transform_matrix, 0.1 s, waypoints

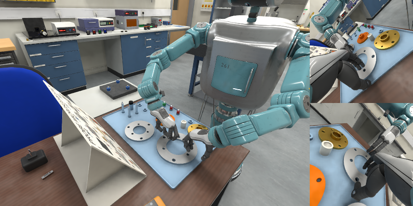R 590 -77 26, 0 0 -100, 10 99 0, 30, tips 16 16 107, 16 78 108, 6 44 74. L 596 74 48, 0 -1 -100, 10 99 -1, 44, tips 15 -17 124, 24 -76 125, 6 -76 125. Base. Camera 1005 215 514, -64 -56 -53, -67 74 3
right matrix: -0.995 0.104 0.002 0.590 0.104 0.995 0.002 -0.077 -0.002 0.002 -1.000 0.026; gripper: 0.030; thumb: 0.016 0.016 0.107; index: 0.016 0.078 0.108; middle: 0.006 0.044 0.074
left matrix: -0.995 0.105 0.000 0.596 0.105 0.994 -0.008 0.074 0.000 -0.008 -1.000 0.048; gripper: 0.044; thumb: 0.015 -0.017 0.124; index: 0.024 -0.076 0.125; middle: 0.006 -0.076 0.125
base: 0.000 0.000 0.000

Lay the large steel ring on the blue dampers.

right matrix: -0.995 0.098 0.004 0.591 0.098 0.995 0.003 -0.075 -0.004 0.003 -1.000 0.020; index: 0.016 0.078 0.109; middle: 0.006 0.044 0.075
left matrix: -0.995 0.101 -0.001 0.596 0.101 0.995 -0.007 0.074 0.000 -0.007 -1.000 0.048; thumb: 0.015 -0.016 0.124; index: 0.024 -0.077 0.125; middle: 0.006 -0.077 0.125
base: 0.001 -0.001 0.000
